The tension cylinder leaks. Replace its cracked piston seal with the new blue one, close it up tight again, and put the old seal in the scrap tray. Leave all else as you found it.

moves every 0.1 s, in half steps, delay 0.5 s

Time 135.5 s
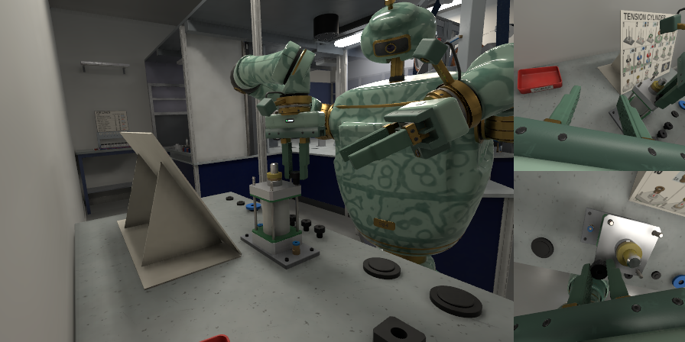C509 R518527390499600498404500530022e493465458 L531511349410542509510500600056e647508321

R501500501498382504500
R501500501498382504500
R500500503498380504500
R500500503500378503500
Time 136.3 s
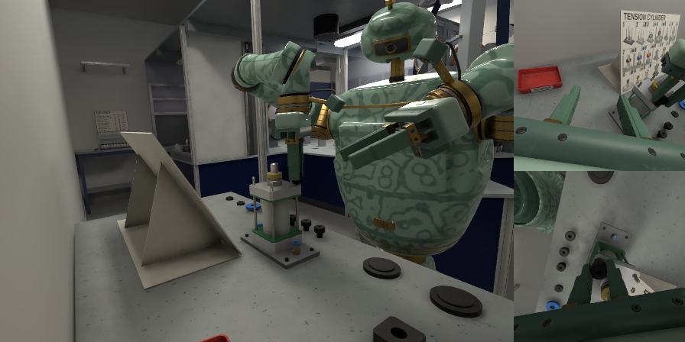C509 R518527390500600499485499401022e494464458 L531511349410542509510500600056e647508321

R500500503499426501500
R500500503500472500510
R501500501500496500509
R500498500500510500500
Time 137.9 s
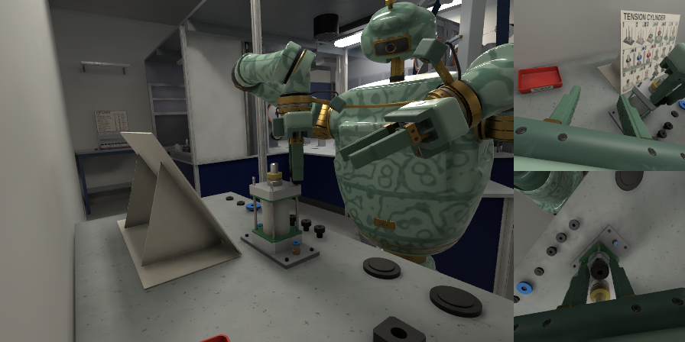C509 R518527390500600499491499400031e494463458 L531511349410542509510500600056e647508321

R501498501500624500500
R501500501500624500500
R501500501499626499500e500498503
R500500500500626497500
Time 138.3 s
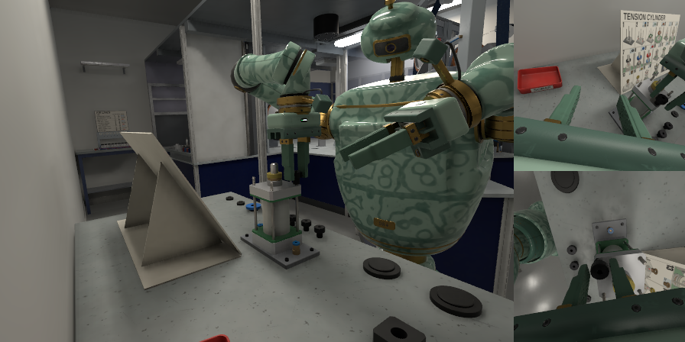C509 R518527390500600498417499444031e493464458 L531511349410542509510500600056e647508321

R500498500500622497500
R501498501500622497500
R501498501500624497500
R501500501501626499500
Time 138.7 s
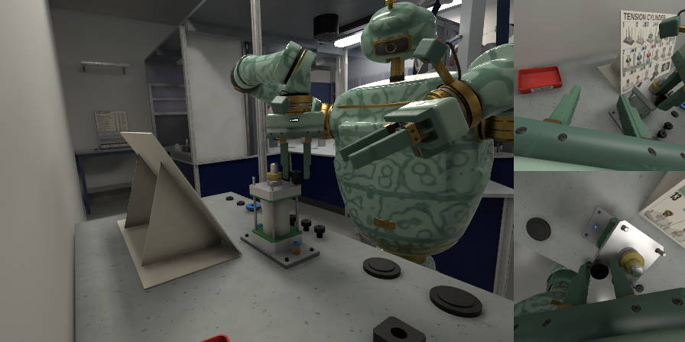C509 R518527390499600498405499531031e493465458 L531511349410542509510500600056e647508321

R501500501501624499500
R501500501500624500500
R500498500499624499500
R500498500500622497500e500500500
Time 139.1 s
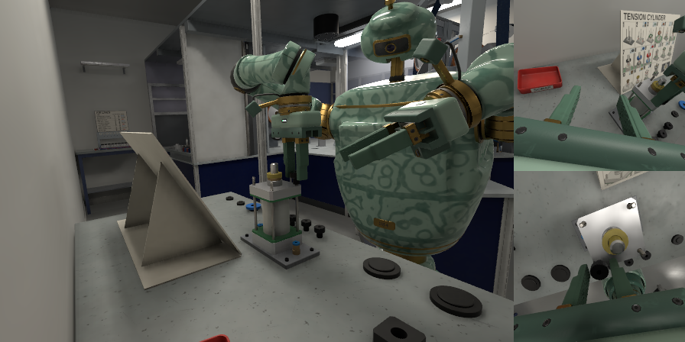C509 R518527390500600498465501593031e493465458 L531511349410542509510500600056e647508321

R501498501500600497500
R501500501500574500469
R501500501500540500500
hold
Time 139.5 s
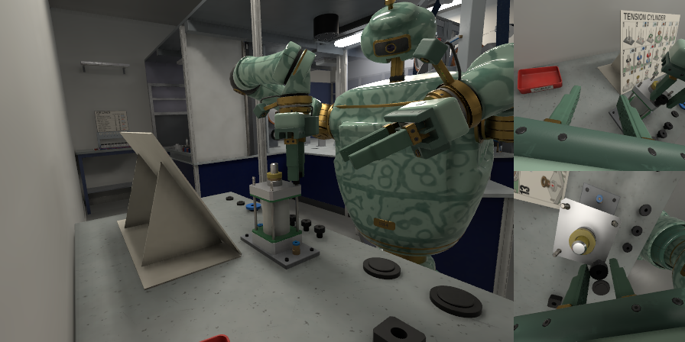C509 R518527390499600499551502586031e493466458 L531511349410542509510500600056e647508321

hold
R501500501500500500500
hold
hold
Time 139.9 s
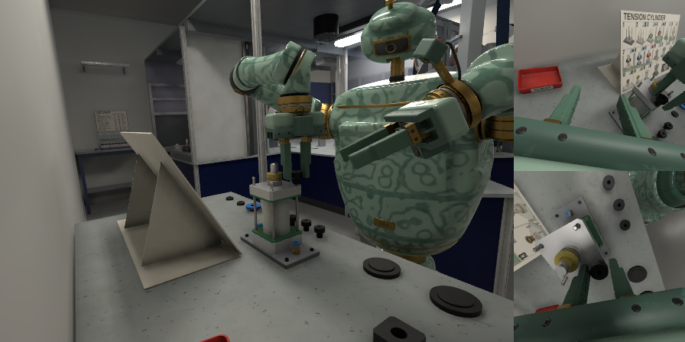C509 R518527390499600498596501526023e492466458 L531511349410542509510500600056e647508321

R501500501500452500500
R501500501500404500500
R501500501500380503500
R501500501500382503500
R501500501500380503500
R501500501500380503500
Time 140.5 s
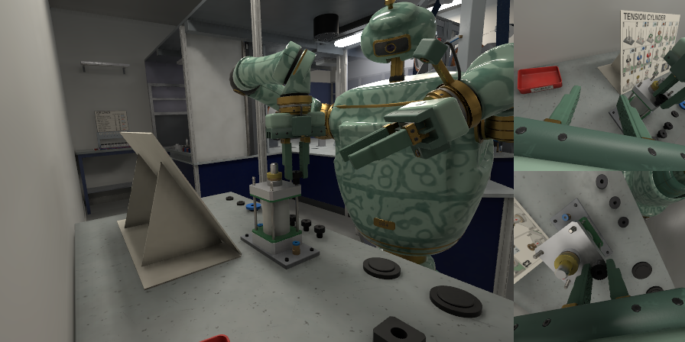C509 R518527390499600498597501524022e492466458 L531511349410542509510500600056e647508321

R501500501498380504500
R501500501497382503500
R501500501499382501500
R501500501499380501500
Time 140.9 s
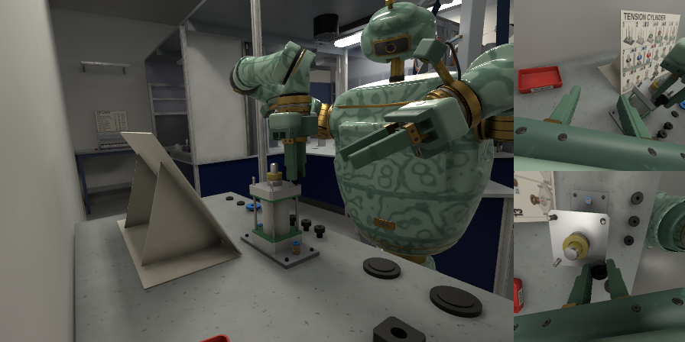C509 R517527390500600499545501589022e493465458 L531511349410542509510500600056e647508321

R501500501499378501500
R501500501499380501500
R501500501499380501500
R500500503500380503500
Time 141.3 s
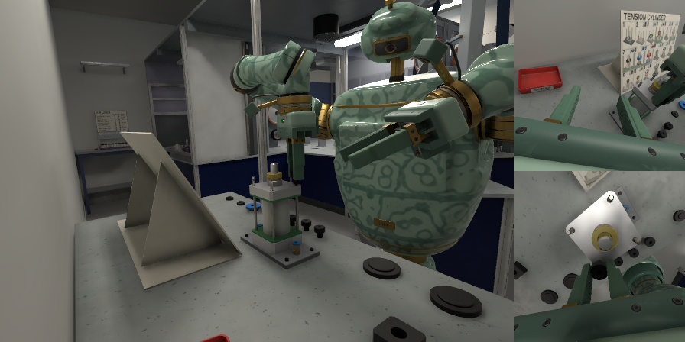C509 R517527390500600499461501592022e493465457 L531511349410542509510500600056e647508321

R500500503500380503500
R500500503499380501500e501494504
R500500503499380501500
R500500503498380504500
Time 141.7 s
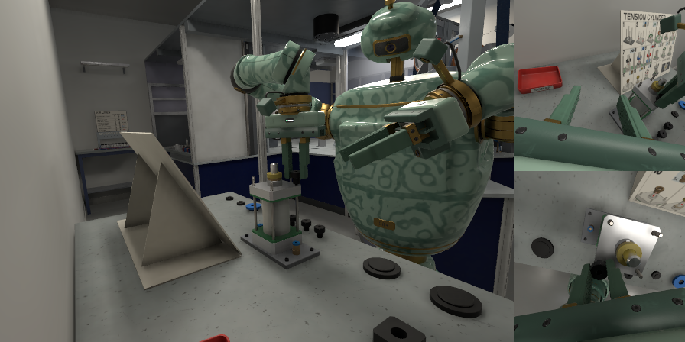C509 R518527390500600499408500540022e493465457 L531511349410542509510500600056e647508321

R500498503498380504500
R500498503500380503500
R500498503500380503500
R500498503498380504500
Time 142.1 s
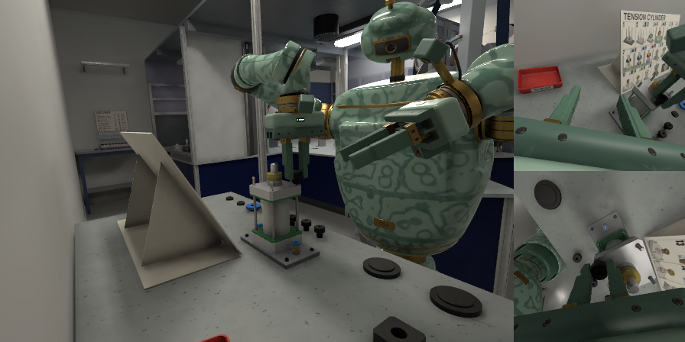C509 R518527390500600499415499447022e494464458 L531511349410542509510500600056e647508321

R500498503498378504500
R500498503500380503500
R499498501499382501500
R499500501499388501500
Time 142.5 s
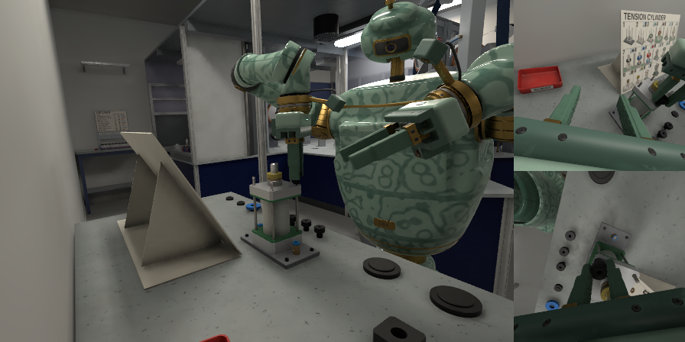C509 R518527390500600499475499403022e494464458 L531511348410542509510500600056e647508321

R500500500500428503500
R500500500499472501510
R501500501499496501509
hold
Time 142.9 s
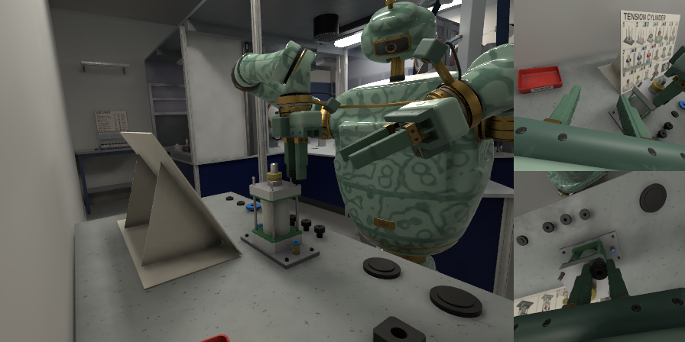C509 R518527390500600499566499425022e494463458 L531511349410542509510500600056e647508321

hold
R500498500500508500500
R500498500500546500500
R500498500500588497500
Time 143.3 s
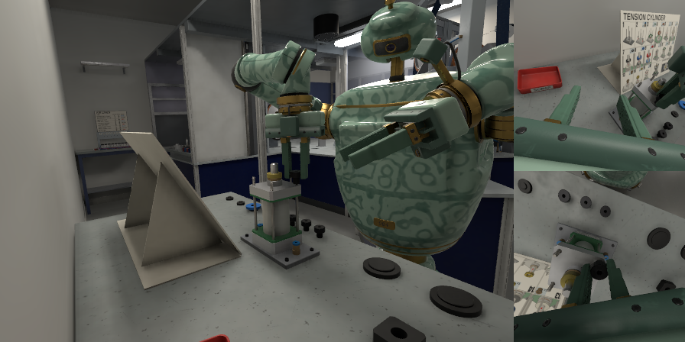C509 R518527390500600498591500459032e494464458 L531511349410542509510500600056e647508321

R501498501500612497500e500498503
R500500503500616497500
R501500501500616500500
R500500500500616500500
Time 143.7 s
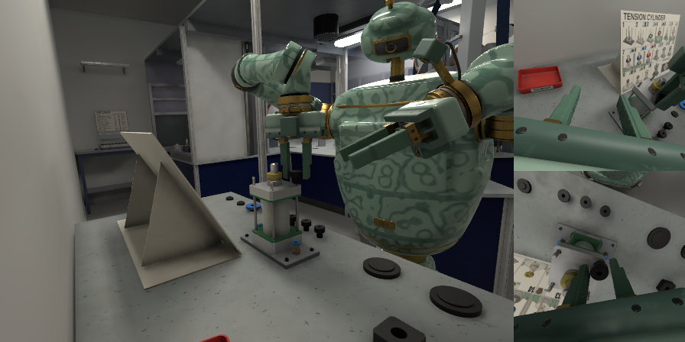C509 R518527390499600498589500455031e494463458 L531511349410542509510500600056e647508321

R500498500499616499500
R501498501500616497500
R501498501500614497500
R501500501499616499500
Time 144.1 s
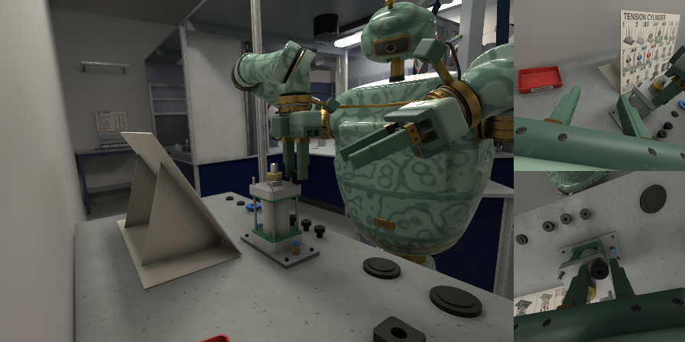C509 R518527390500600499531499405031e494463458 L531511349410542509510500600056e647508321

R500500500499616499500e500498503
R500498500499616499500
R500498500501614499500
R501498501501614499500
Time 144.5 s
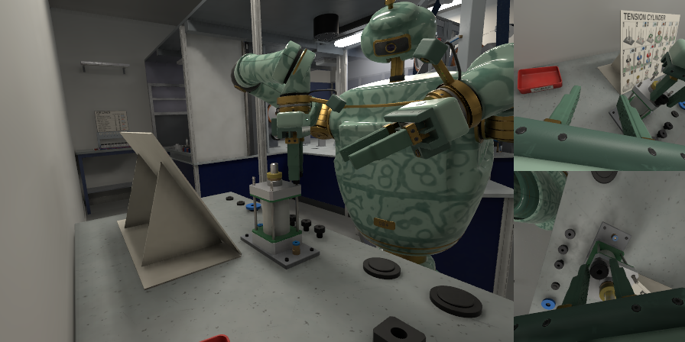C509 R517527390499600499460499409031e494464458 L531511349410542509510500600056e647508321

R501500501499614499500
R501500501499618499500
R501500501500616497500
R501498501500616497500
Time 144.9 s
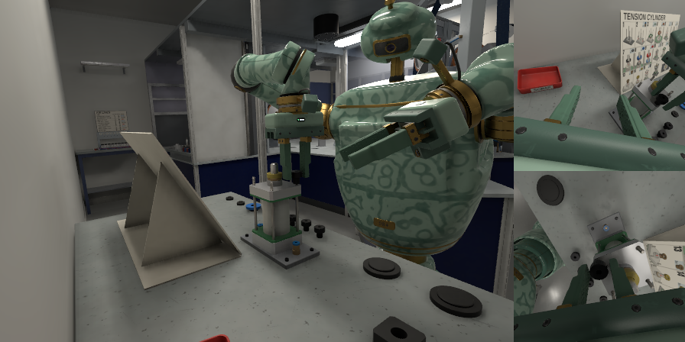C509 R517527390499600498405499469031e494464458 L531511349410542509510500600056e647508321

R501498501501616499500
R501500501501610499500e504494499
R500500500500594500500
R500498500500570500469
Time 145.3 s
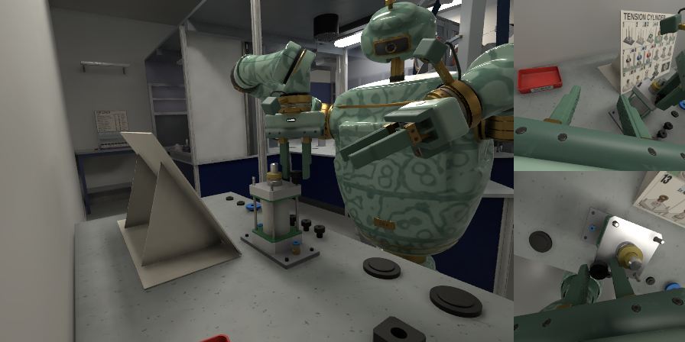C509 R517527390499600498418501558031e493465458 L531511349410542509510500600056e647508321

R501498501500538500500
hold
hold
hold
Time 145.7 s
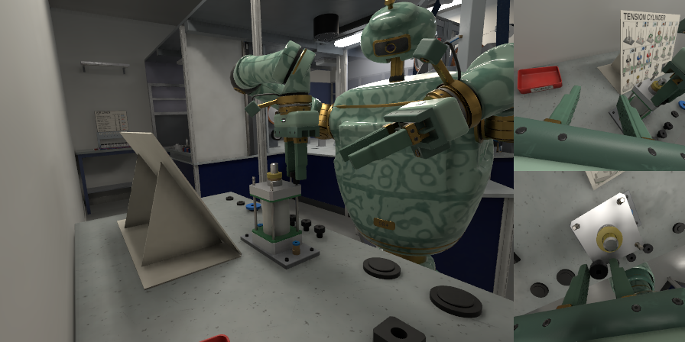C509 R518527390499600499485501599031e493464458 L531511349410542509510500600056e647508321

hold
R501498501500450500500
R501498501500402500500
R501498501499380501500
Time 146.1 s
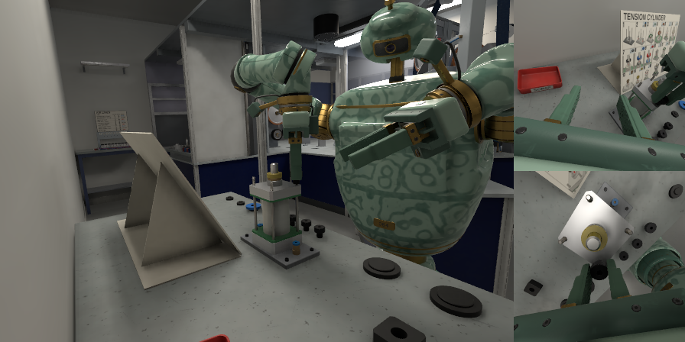C509 R517527390499600499510501600024e493464458 L531511349410542509510500600056e647508321

R501498501499380501500
R501498501500380503500
R501498501500380503500
R501498501500378503500
R500498503500380503500
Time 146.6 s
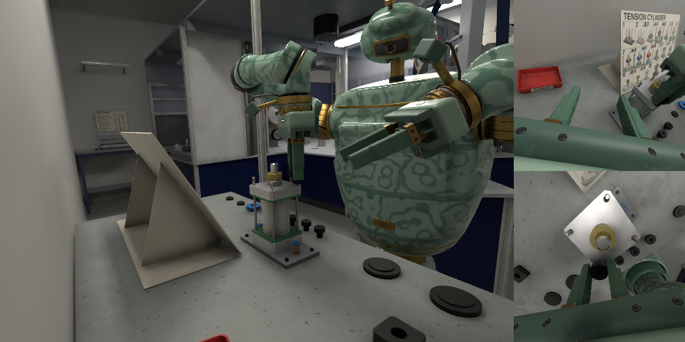C509 R517527390500600499466501594024e493464458 L531511349410542509510500600056e647508321

R500498503500380503500
R500498503500380503500
R500498503500380503500
R500498503500380503500
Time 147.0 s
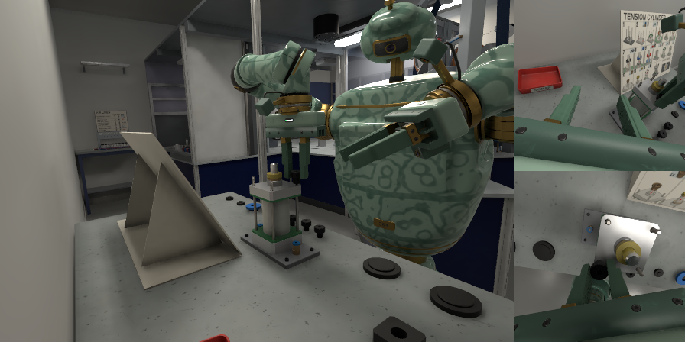C509 R518527390500600499411500545024e494464458 L531511349410542509510500600056e647508321

R500498503498380504500
R500498503498378504500
R500498503498378504500
R500498503499382501500
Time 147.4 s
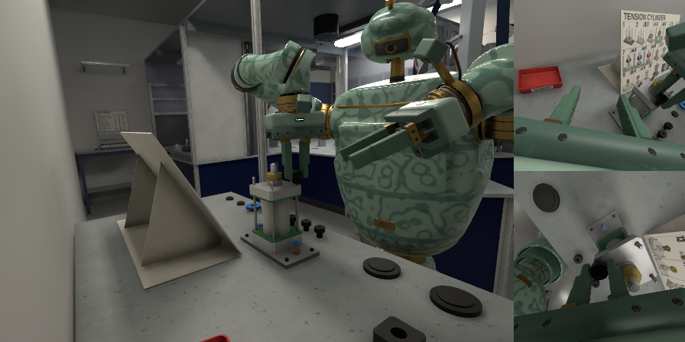C509 R518527390500600499413499451024e494464458 L531511349410542509510500600056e647508321

R500498503499380501500
R500498500500380503500
R500500500500380503500e506492497
R501498501500388503500
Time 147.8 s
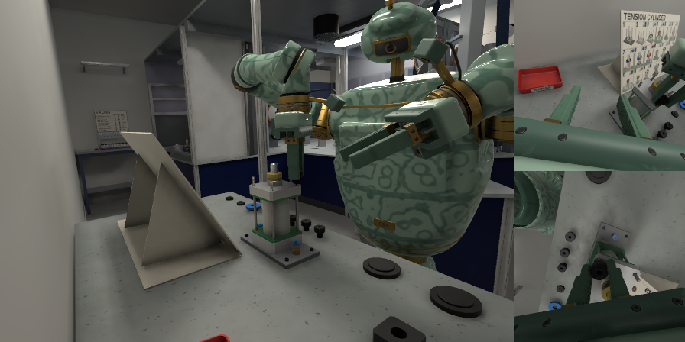C509 R518527390500600499482499402024e494464458 L531511349410542509510500600056e647508321

R500492503500428503500
R500488500501470501500
R500490500
R501496501500500500500
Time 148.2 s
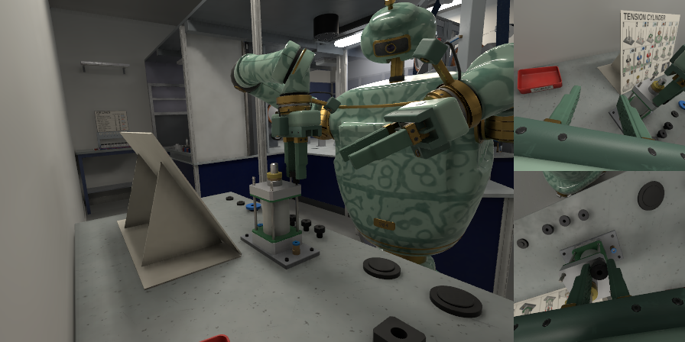C509 R518527390499600498563499422024e494463458 L531511349410542509510500600056e647508321

hold
hold
R501478501
R504458502500504500500
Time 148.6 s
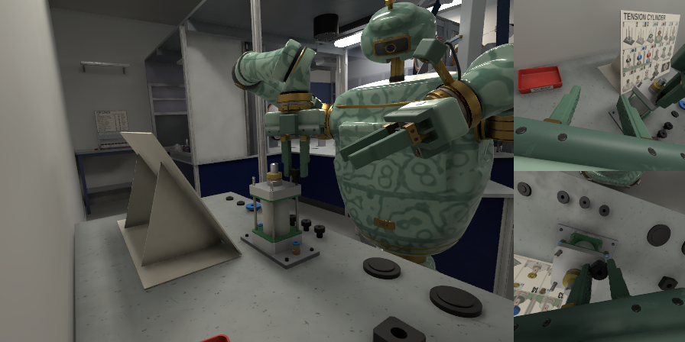C509 R517525390499600499590500456024e495462458 L531511349410542509510500600056e647508321

R525446504500520500500
R552452507500538500500
R580478508500548500500
R594512511501550499500
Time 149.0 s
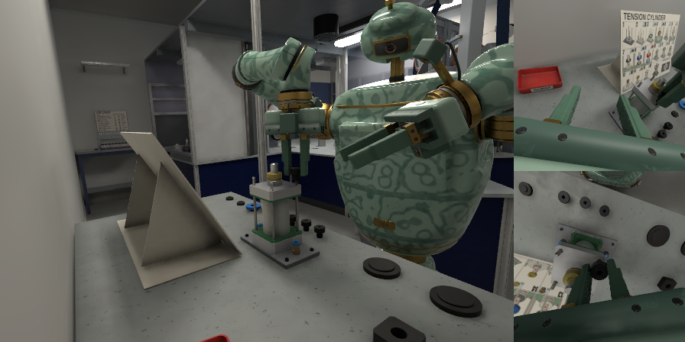C509 R518525390499600499590500456024e495462458 L531511349410542509510500600056e647508321

R583554511500552497500
R558584507500552497500
R528604504500550497500
R510610502499544499500
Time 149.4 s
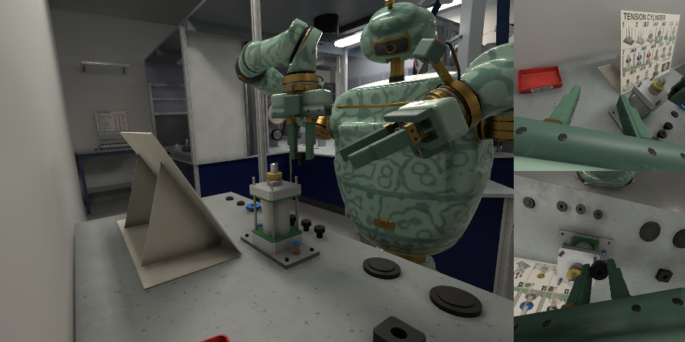C509 R524515391499600498580500440024e499456457 L531511349410542509510500600056e647508321

R501612501499534499500
R501612501499522499500
R501602501499510499500
R501588501
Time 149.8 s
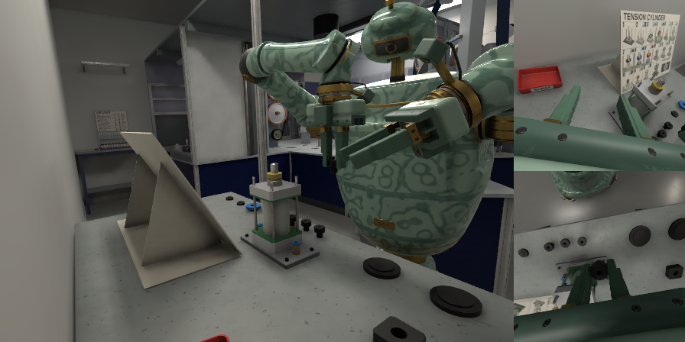C509 R539525392499600499557500418024e500459452 L531511349410542509510500600056e647508321

R501562501499500501500
R500536500
R500516500
R500506500500500500510
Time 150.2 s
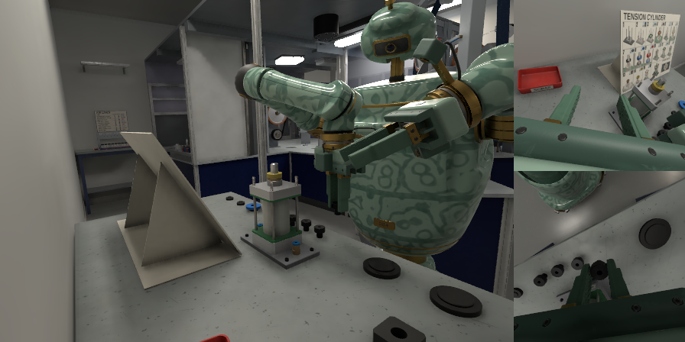C509 R540551392500600499534499406024e496475444 L531511349410542509510500600056e647508321

hold
R501500501
hold
hold
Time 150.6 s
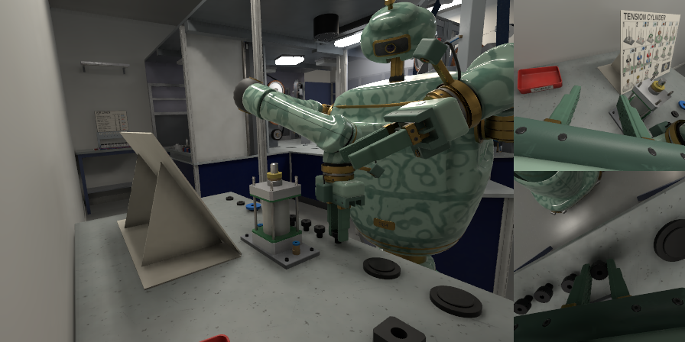C509 R540563392499600499533499406024e496480442 L531511349410542509510500600056e647508321

hold
hold
hold
R499500501
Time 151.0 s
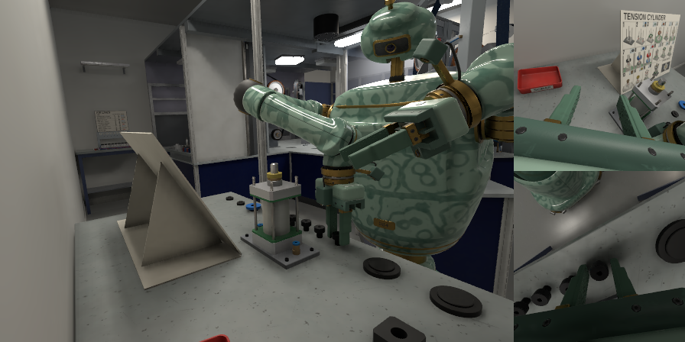C509 R540563392499600499533499406034e496480442 L531511349410542509510500600056e647508321

R497500500
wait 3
R501478501
R501452501
R500422500
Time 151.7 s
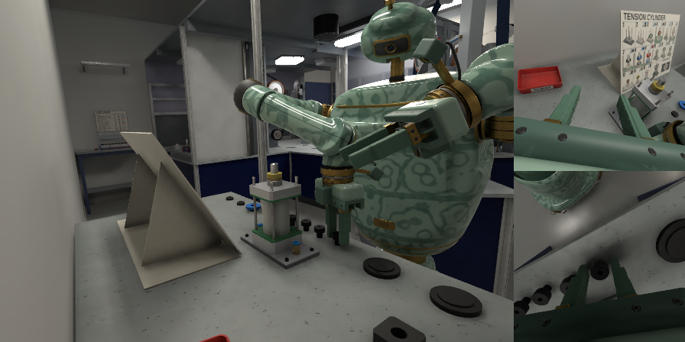C509 R539563392499600499533499406034e496480442 L531511349410542509510500600056e647508321

R500402500500500500540
R500390500500500500540
R497390500500500500540
R493390498500500500524
R487394498501498499500
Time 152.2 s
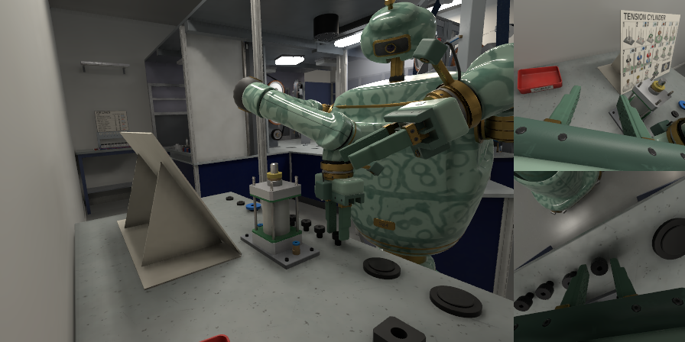C509 R540557392499600498533499406034e496475444 L531511349410542509510500600056e647508321

R463406498503492500500
R436420499501486501500
R412450502500480500500
R398474501500476500500
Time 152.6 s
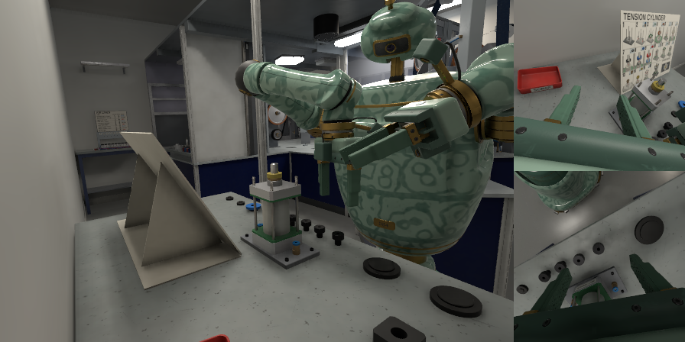C509 R539535392499600498533498406098e498463450 L531511349410542509510500600056e647508321

R392496501500476503500
R399512503500478503500
R432542503501484501500
R463572501501492501500
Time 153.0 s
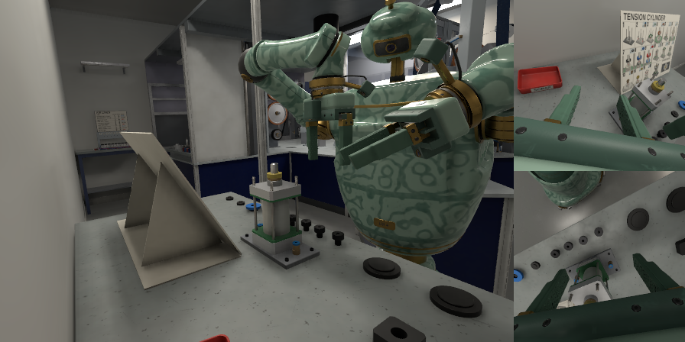C509 R532518391499600498538499408098e499457456 L531511349410542509510500600056e647508321

R489586500e482536492
R497582500499500501500
R501562501
R501540501
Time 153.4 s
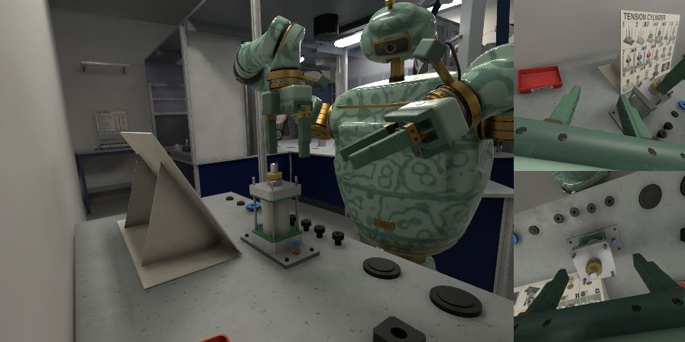C509 R511516392500600498553499415098e495459463 L531511349410542509510500600056e647508321

R501520501
hold
hold
R501498501500500500460
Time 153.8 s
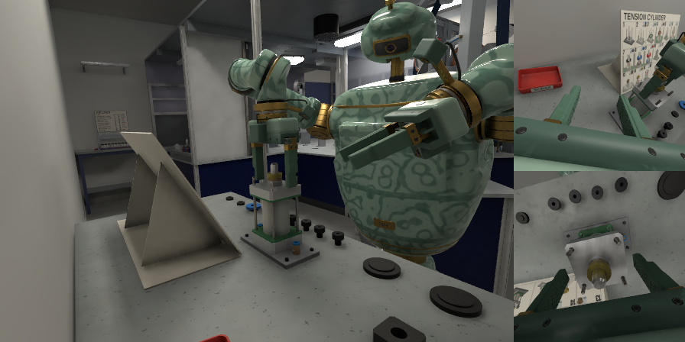C509 R506533392500600499556499417098e490467462 L531511349410542509510500600056e647508321

R500498500500500500460
R500498500500500500460
R500498500500500500490
R500498500500500500490
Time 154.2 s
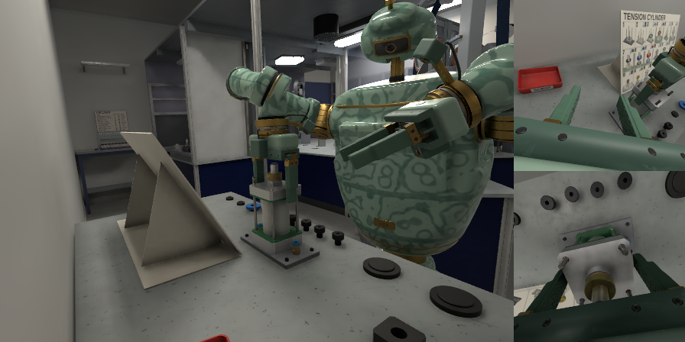C509 R506537392499600499556499417098e489469461 L531511349410542509510500600056e647508321

R500498500500500500490
hold
hold
hold
hold
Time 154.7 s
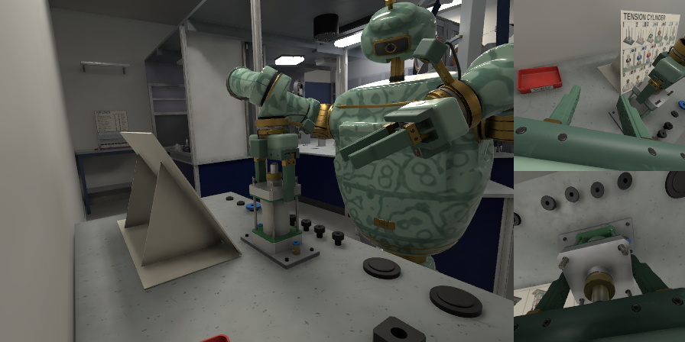C509 R506537392500600499556499417082e489469461 L531511349410542509510500600056e647508321

R501488501
R501478501
R503470500
R503466500
R501454501
R500440500
R500428500
R498422504
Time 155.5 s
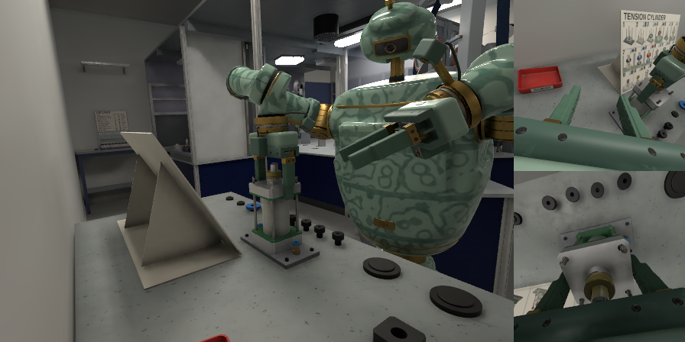C509 R506535392500600499556499417082e490467462 L531511349410542509510500600056e647508321

R483428526
R465442551
R449468571
R441490584
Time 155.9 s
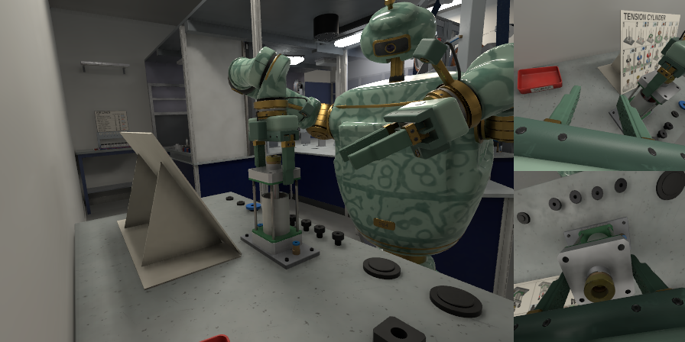C509 R506527392500600499556499417082e492464463 L531511349410542509510500600056e647508321

R435502589501500501500
R435502589
R437502591
R435502592e496516588
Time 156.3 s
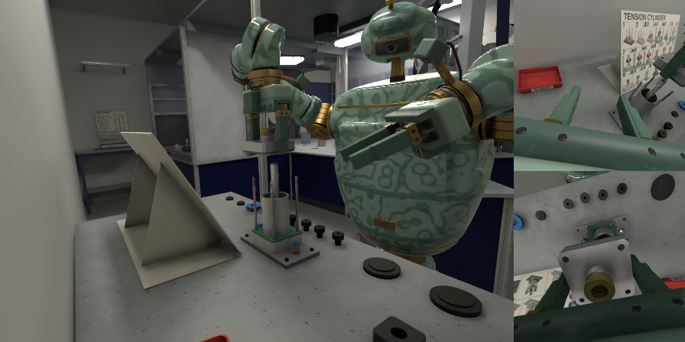C509 R503513397500600498556499417082e493457469 L531511348410542509510500600056e647508321

R438512589e499520582
R440524585501500501500e500526576
R447546576e493544566
R455568563e488558555
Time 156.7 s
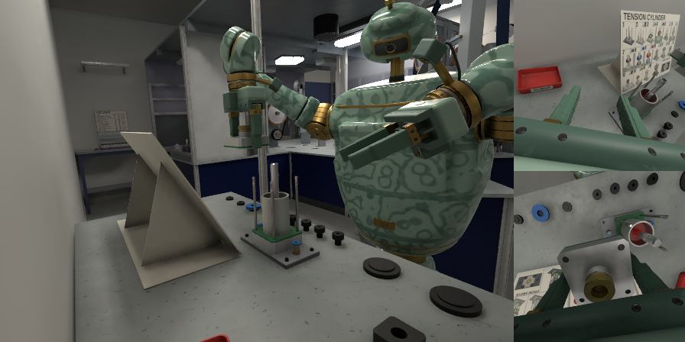C509 R489512417500600498556499417082e489460492 L531511349410542509510500600056e647508321

R470588544
R482600528
R492604512
R498606504
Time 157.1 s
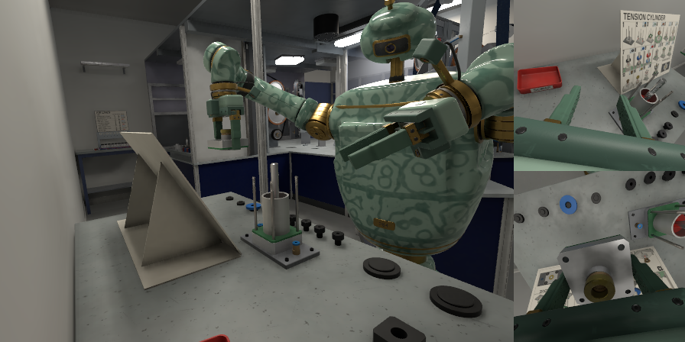C509 R477515433500600498556499417082e488464504 L531511349410542509510500600056e647508321

R503604500
R503602500
R503584500
R503566500
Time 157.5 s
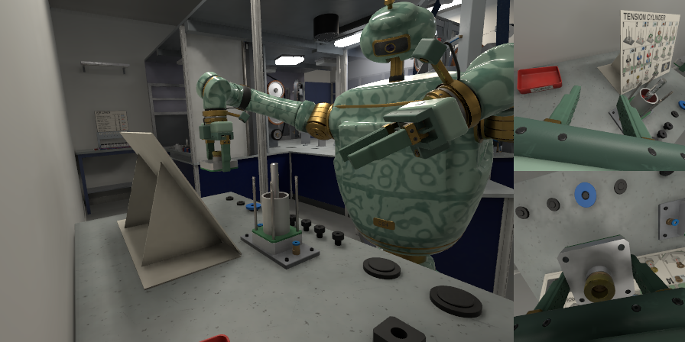C509 R470532442499600499556499417082e486476513 L531511349410542509510500600056e647508321

R503542500
R501526501
R501510501
hold
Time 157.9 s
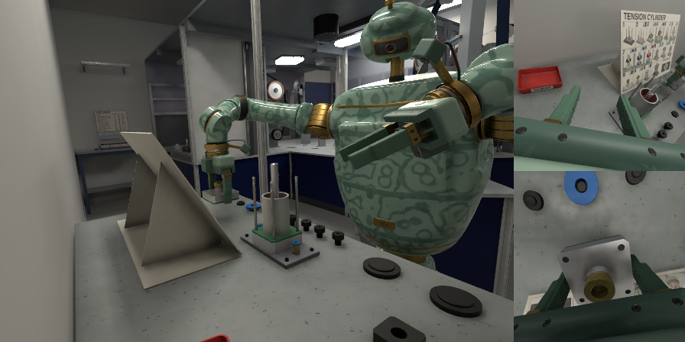C509 R470557443499600499556500417082e483486512 L531511349410542509510500600056e647508321

hold
R501502501500500500514
hold
hold
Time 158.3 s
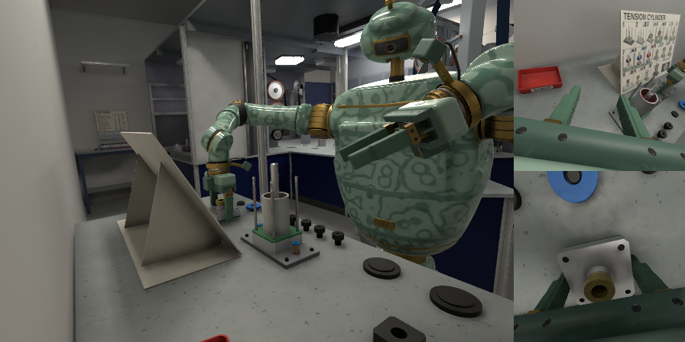C509 R470566443499600499557499418082e482489511 L531511349410542509510500600056e647507321

hold
R500498500
R501480501
R501454501
